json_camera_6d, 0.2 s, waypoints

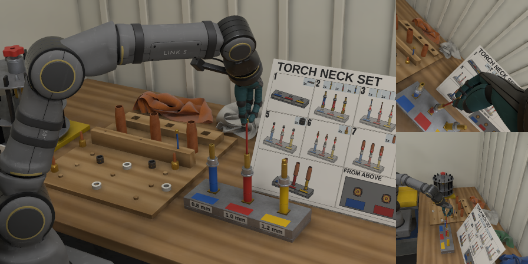R 96 -28 1318, -6 91 40, 51 -32 80, 2, tips 13 31 105, 18 47 104, 4 44 103. Base. Camera 792, -5 -89 -45
{"arm": {"position": [0.096, -0.028, 1.318], "rotation": [-0.860, -0.247, 0.447, 0.507, -0.319, 0.800], "gripper": 0.002, "thumb": [0.013, 0.031, 0.105], "index": [0.018, 0.047, 0.104], "middle": [0.004, 0.044, 0.103]}, "base": [0.000, 0.000, 0.000]}

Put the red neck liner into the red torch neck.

{"arm": {"position": [0.097, -0.020, 1.322], "rotation": [-0.860, -0.247, 0.446, 0.507, -0.319, 0.800], "gripper": 0.000, "thumb": [0.012, 0.034, 0.104], "index": [0.018, 0.045, 0.104], "middle": [0.004, 0.043, 0.102]}, "base": [0.000, 0.000, 0.000]}
